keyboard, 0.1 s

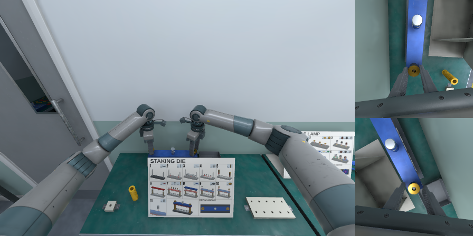R 100 568 507, -1 100 0, 57 1 82, 52. L -156 564 510, -1 100 -1, 20 -1 -98, 33. Base. Camera 1550, 0 55 84, 100 0 0

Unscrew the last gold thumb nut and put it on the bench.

R> e7 L> x9
